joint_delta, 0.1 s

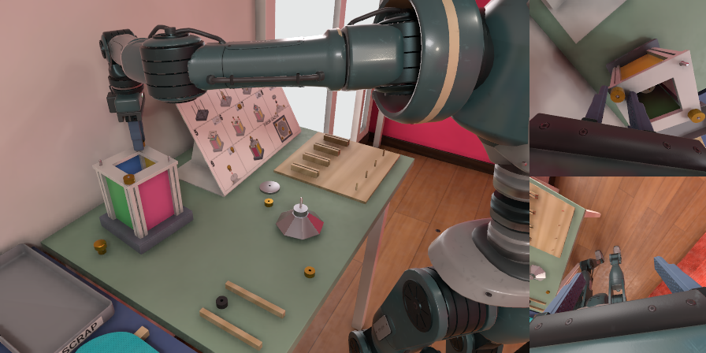R joints 92 53 -62 120 -73 115 -109, 357 -215 383, 0 0 -100, 0 -100 0, 110. L joints 66 82 -74 62 -89 82 -109, 380 654 175, 0 -1 -100, -100 -3 0, 32. Torso joints 459. Base. Camera -458 493 614, 82 -12 -55, -15 -99 0

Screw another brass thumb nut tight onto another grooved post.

L494499509499497502756500 B500500500
